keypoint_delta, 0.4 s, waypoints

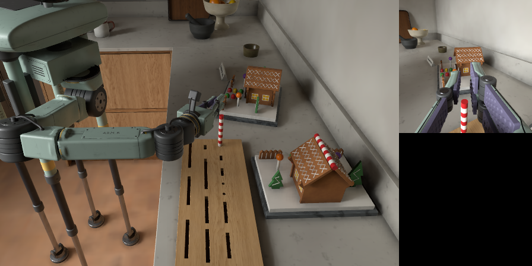R 48 474 809, 49 7 87, 87 -2 -49, 13. Base. Camera 682, 0 59 81, 100 0 0

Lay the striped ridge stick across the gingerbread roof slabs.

R497501496502495500501497499 B500500500
